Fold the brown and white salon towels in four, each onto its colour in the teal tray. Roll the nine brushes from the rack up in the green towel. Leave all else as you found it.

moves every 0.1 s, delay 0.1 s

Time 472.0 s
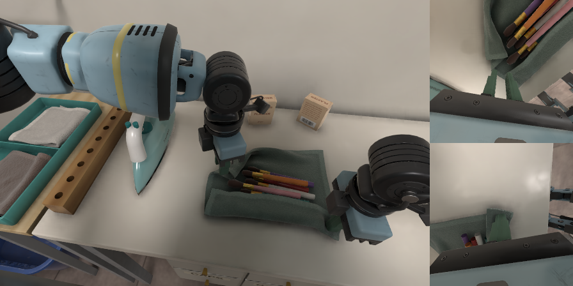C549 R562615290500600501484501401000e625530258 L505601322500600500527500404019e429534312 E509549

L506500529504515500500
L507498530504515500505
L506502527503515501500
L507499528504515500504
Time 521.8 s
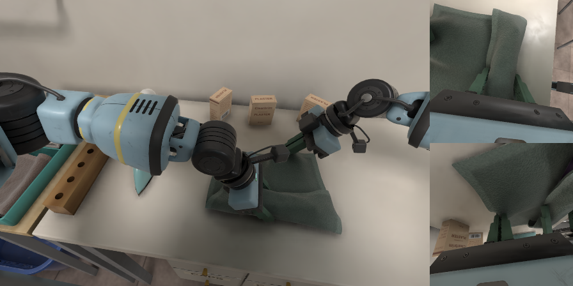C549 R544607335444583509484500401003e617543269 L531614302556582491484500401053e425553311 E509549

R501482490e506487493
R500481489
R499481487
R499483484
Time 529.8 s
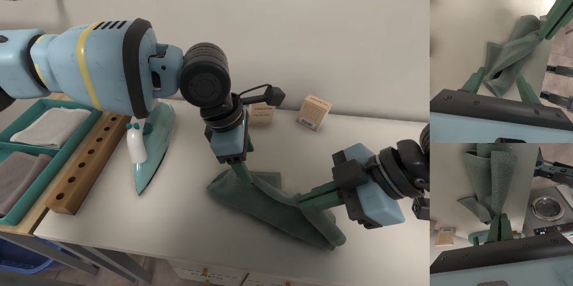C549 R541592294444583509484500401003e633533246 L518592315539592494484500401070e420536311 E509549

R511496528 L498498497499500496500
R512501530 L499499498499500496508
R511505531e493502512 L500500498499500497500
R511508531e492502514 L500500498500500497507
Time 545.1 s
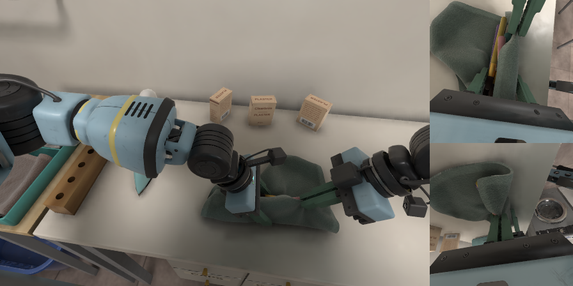C549 R545601298445583509483500401004e633534246 L530614301556582491484500401057e424553311 E509549

hold
hold
hold
hold
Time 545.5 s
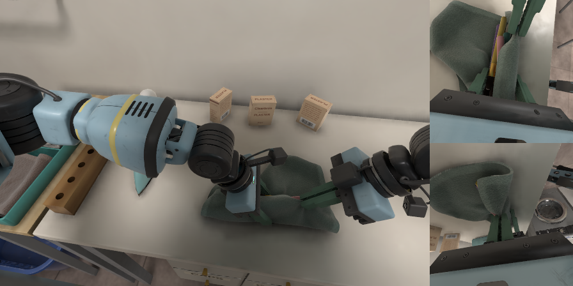C549 R545601298445583509483500401004e633534246 L530614301555583491484500401054e424553311 E509549

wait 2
L500501500
R500502502
R500503505
R501503506
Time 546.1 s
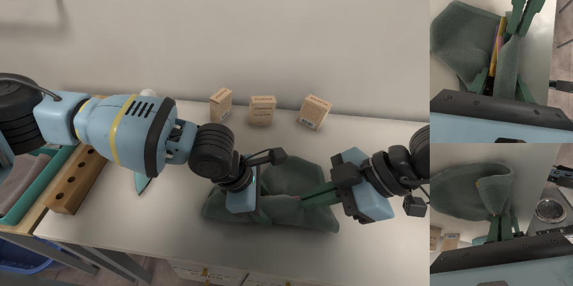C549 R545601298445583509483500401004e633534247 L530614301555583491484500401054e424553311 E509549

R501503505
R501504504
R501504504
R500503504
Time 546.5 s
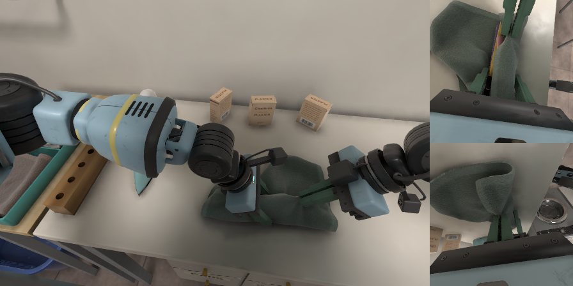C549 R545603300445583509484500401004e633535248 L530614301555583491484500401054e424553311 E509549

R500503504
R500504503
R500504502
hold
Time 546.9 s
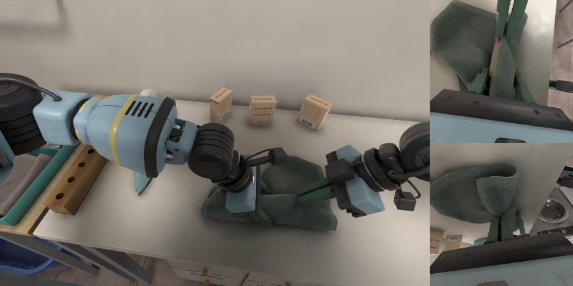C549 R545604302445583509483500401004e632536249 L530614301555583491484500401054e424553311 E509549

hold
R500501500
Re499497501
hold
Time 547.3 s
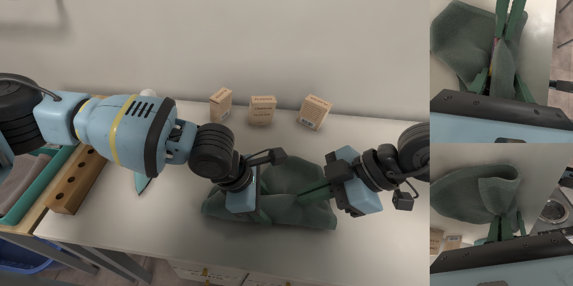C549 R545605302445583510483500401004e632536249 L530614301555583491484500401054e424553311 E509549

hold
hold
hold
hold
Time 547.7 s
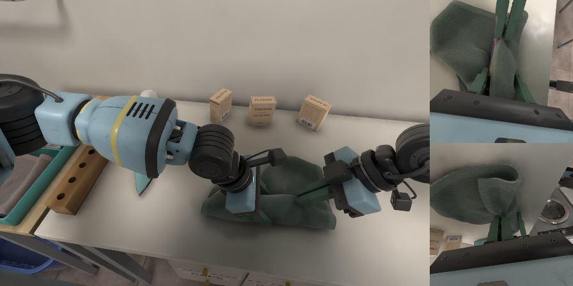C549 R545606302445583509483500401004e632536250 L530615301555583491484500401054e424554311 E509549

hold
hold
hold
hold
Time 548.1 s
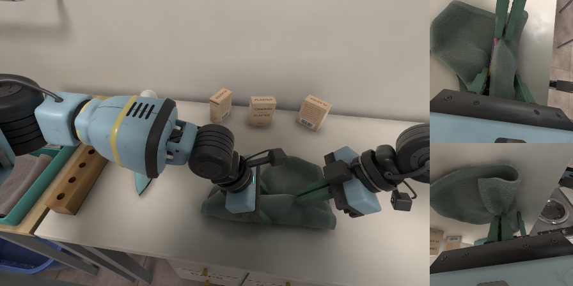C549 R545605302445583509483500401004e632536250 L530615301555583491484500401054e424554311 E509549

hold
hold
hold
R501500501
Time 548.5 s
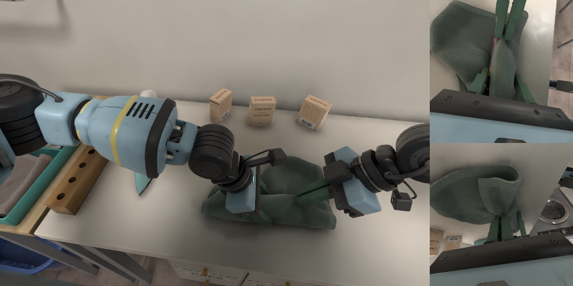C549 R545605302445583509483500401004e632536250 L530615301555583491484500401054e424554311 E509549

R501502503498500501500
R501503505496500501500
R500504505494499501500
R500503505494500501500
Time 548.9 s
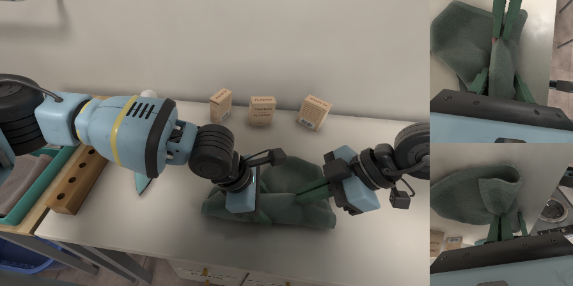C549 R546606303444582507483497401004e631537251 L530615301555583491484500401054e424554311 E509549

R501503504495500501500
R501502503495500501514
R500502503495500500504
R500501503496500500496
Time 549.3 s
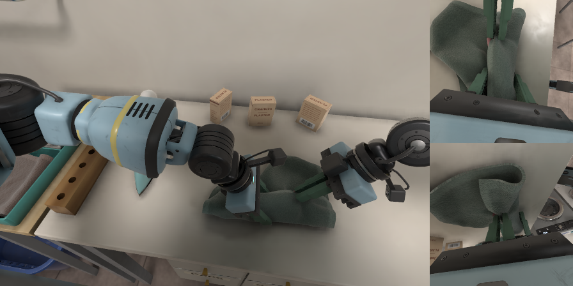C549 R546607305442582500484489402015e630538254 L530615301555583491484500401054e424554312 E509549

R500501502497500500500
R501501502497500500507
R500501501497500501500
R500501502497500501505
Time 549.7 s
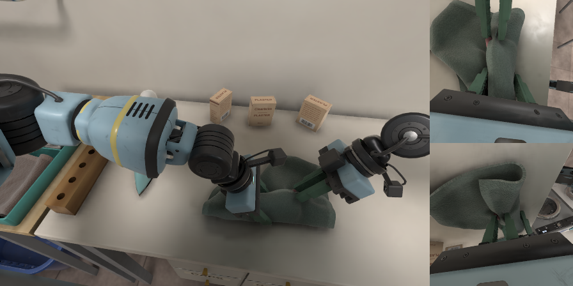C549 R546607306442582496484484403016e629539256 L530615301555583491484500401054e424554312 E509549

R501501503498500500500
R500501503499500500504
R500501503
R500501503500500500505
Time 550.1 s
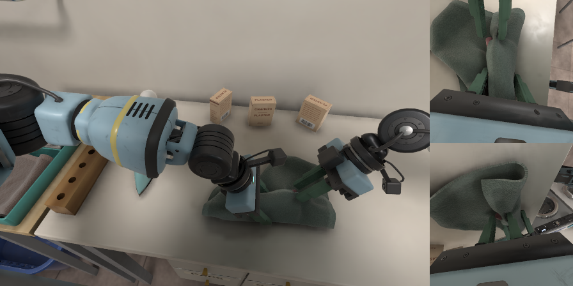C549 R546608307442581493484480403025e628540257 L530615301555583491484500401054e424554311 E509549

R501501504
R501501504
hold
R500501501
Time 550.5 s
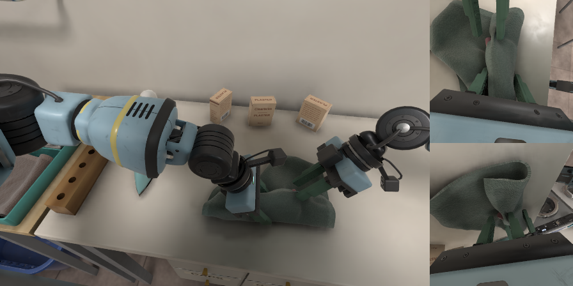C549 R546608308442581493484480403030e627540257 L530615301555583491484500401054e424554311 E509549

hold
hold
hold
hold
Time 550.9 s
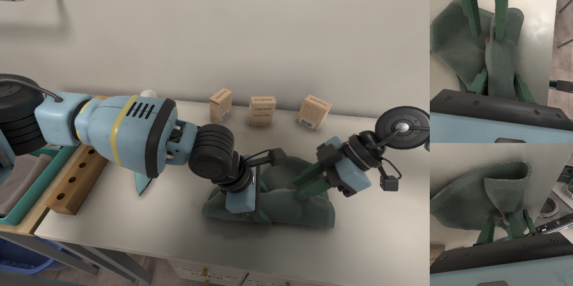C549 R546608309441581493484480403030e627540258 L530615301555583491484500401054e424554311 E509549

hold
R501500501501500500500
R502500502501500500504
R502500504502500499500
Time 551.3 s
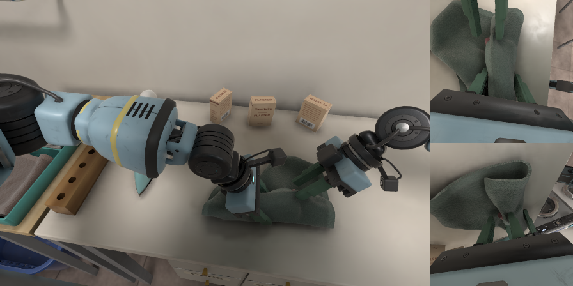C549 R547608309441581493484481403030e627540257 L530615301555583491484500401054e424554311 E509549

R502500506
R501499507501500500500
R501499508502500500500
R501499511503500500500
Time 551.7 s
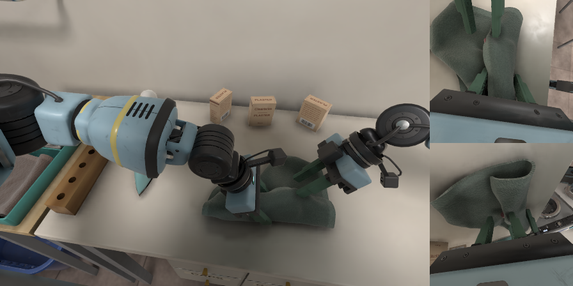C549 R547608311442581495484482403034e627540258 L530615301555583491484500401054e424554311 E509549

R501499514504500499503
R500499517504500499500e495496506
R500499520505500499500e493497509
R500502524506500499495e492500510
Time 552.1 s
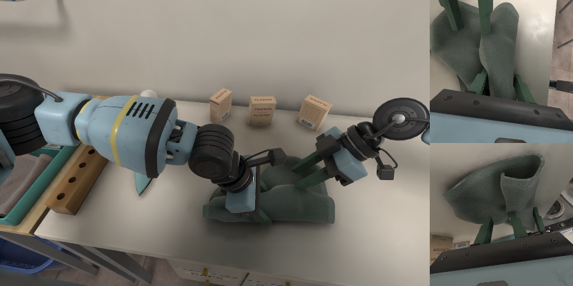C549 R548607317443582499484488402037e625540260 L530615301555583491484500401054e424554311 E509549

R500504527506500499500
R500503529507500499500
R500509524506500499500
R500507518
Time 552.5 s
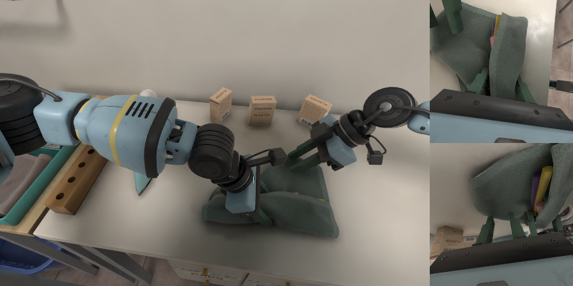C549 R548608328444583506484497401032e622540264 L530615301555583491484500401054e424553311 E509549

R500507511
R500508507501501500500
R500508504
hold
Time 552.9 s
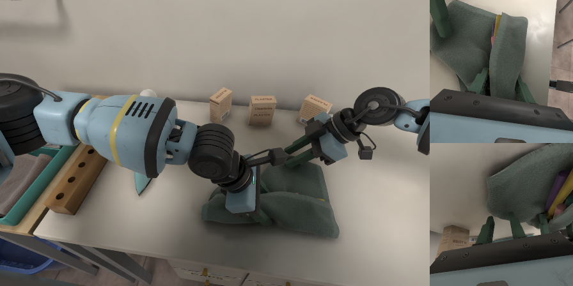C549 R548611333444582509484500401032e619543267 L530615301555583491484500401054e424553311 E509549

R500502500
hold
hold
R500488495500500500509
R499476489500500500518
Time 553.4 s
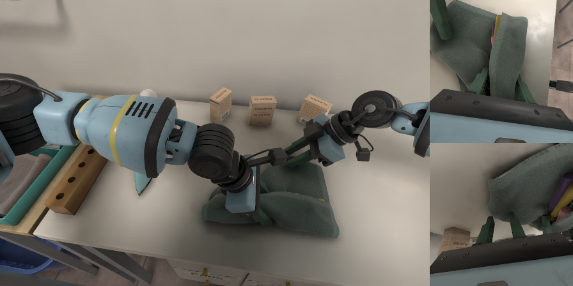C549 R548613334444582510483500401032e619544267 L530615301555583491484500401054e424553311 E509549

R498474483
R497480477500500500515e510483487
R495485468499500500500
R493488459498499500515
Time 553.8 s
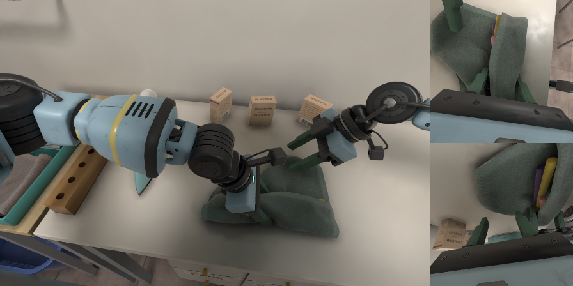C549 R547603327444583510483501401065e623538263 L530615301555583491484500401054e424553311 E509549

R493493452497499500500
R493495451498500501506
R494499456498500501500e512495480 Le500500501
R494503462498500500505e509496485
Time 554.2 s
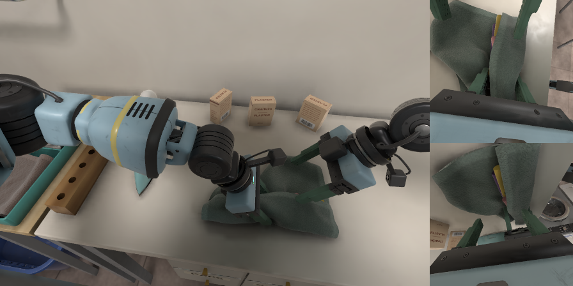C549 R544600308444583508484498401085e630534253 L530615301555583491484500401054e424554311 E509549

R495506470498500500500e507499489
R497507478
R498510487
R499510494
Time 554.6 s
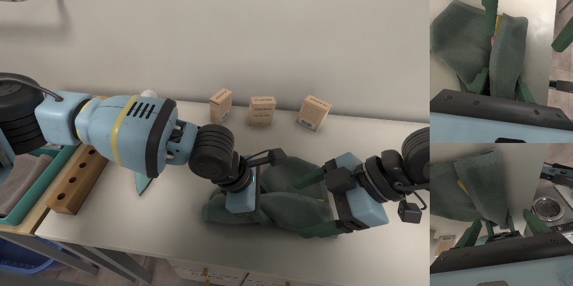C549 R542602294444582506483496401090e632534248 L530616302555583491484500401054e424553312 E509549

R500510498
R500508500
R500506503
R501504506
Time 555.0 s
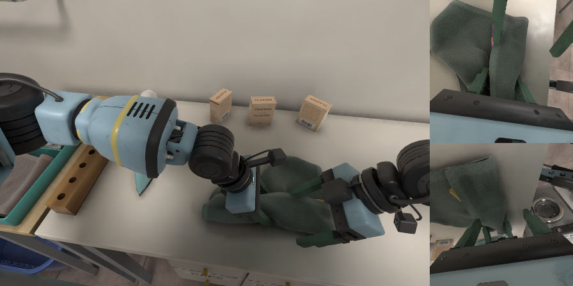C549 R541606293444582506484496401090e633535248 L530615301555583491484500401054e424553312 E509549

R501503508501500500500
R501503510
R501504508502500500500
R501505506
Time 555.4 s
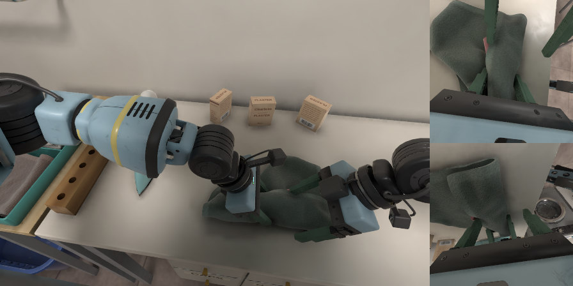C549 R542607296444582507484497401090e632536250 L530615301555583491484500401054e424553312 E509549

R501507504502500499500
R501508503
R500505502501500500500
R500502501
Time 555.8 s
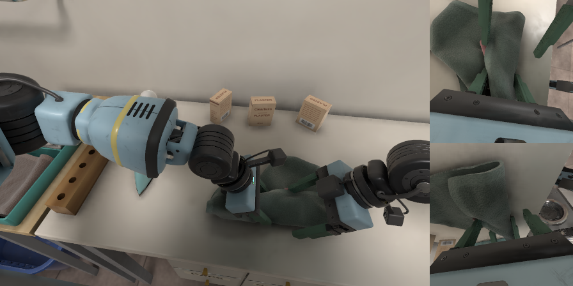C549 R542610298444583509484500401090e631537251 L530615301555583491484500401054e424553312 E509549

hold
hold
hold
hold
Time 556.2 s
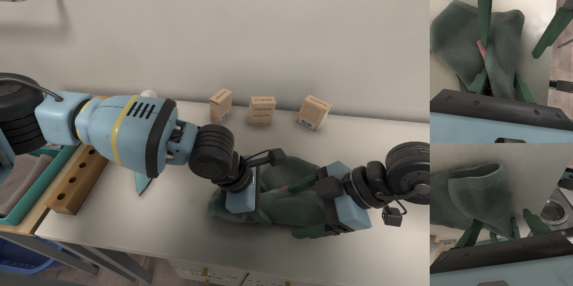C549 R542611298444582510484500401090e631538251 L530615301555583491484500401054e424553312 E509549

hold
hold
R503498500504500499500
R505496499508500499504e505494491
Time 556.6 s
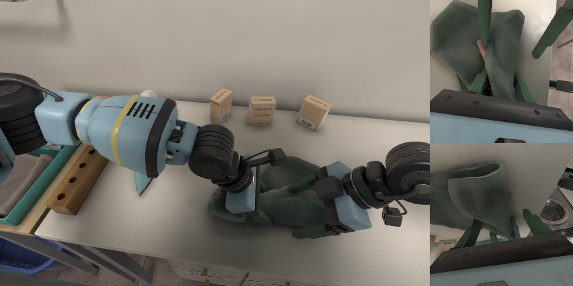C549 R542611298444582510484501401090e631538251 L530615301555583491484500401054e424553312 E509549

R506495499510500499500
R506496500510500498500
R505498501509500498500
R502499501509500499500
